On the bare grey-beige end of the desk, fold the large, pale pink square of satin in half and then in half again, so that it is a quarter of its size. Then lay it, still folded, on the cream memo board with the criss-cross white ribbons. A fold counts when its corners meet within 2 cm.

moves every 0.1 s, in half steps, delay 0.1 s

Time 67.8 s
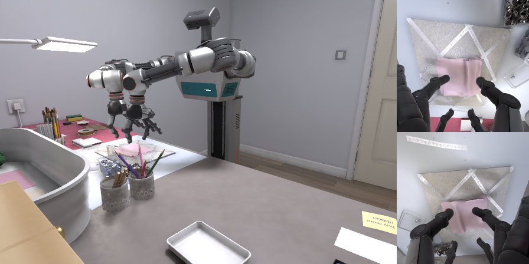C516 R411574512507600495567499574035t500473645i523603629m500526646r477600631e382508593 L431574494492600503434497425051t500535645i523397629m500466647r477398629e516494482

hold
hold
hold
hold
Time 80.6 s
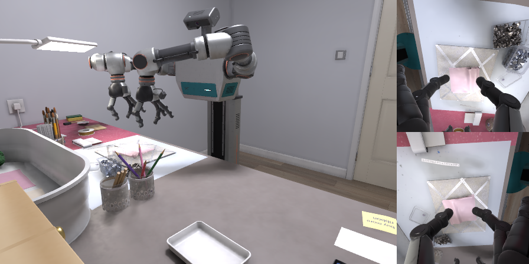C516 R410556520504600497567500574036t500472645i523603629m500526646r477600631e378498600 L445556489496600504433500426051t500535645i523397629m500466647r477398629e529484479

hold
hold
hold
hold
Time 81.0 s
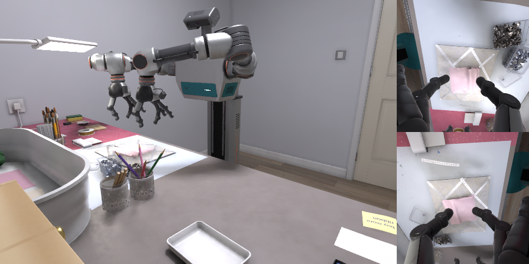C516 R410556520504600497567500574036t500472645i523603629m500526646r477600631e378498600 L445556489496600504433500426051t500535645i523397629m500466647r477398629e529484479

done
